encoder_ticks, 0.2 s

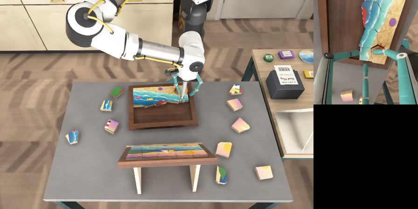R joints 79 72 -111 129 -115 68 112, 282 -254 860, 0 0 -100, -66 75 0, 45, tips 0 -28 199, 27 15 199, -24 14 200. Torso joints 447. Base. Camera 767 -687 1734, -48 29 -83, 53 85 -2
2941,2862,788,3521,744,2827,3321,45,0,-28,199,27,15,199,-24,14,200,447,0,0,2048

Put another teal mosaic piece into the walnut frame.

2943,2864,789,3523,746,2829,3320,46,0,-27,199,28,16,199,-24,14,200,447,0,0,2048
